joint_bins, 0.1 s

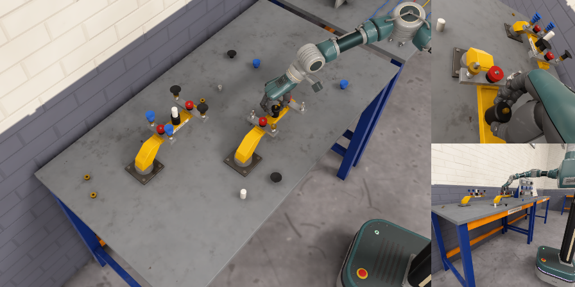R joints 100 24 -110 76 102 -39 4, 658 28 987, 0 3 -100, 70 72 3, 22, tips 14 26 124, 25 63 125, 6 64 124, -10 43 56, -22 41 51. Torso joints 691. Base. Camera 361 972 2155, 29 -50 -82, -88 -48 -2

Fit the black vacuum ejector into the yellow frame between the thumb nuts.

130 129 129 129 129 126 128 21 128 128 128 128 128 128 128 128 128 128 128 128 128 128 128 128 128 128 128
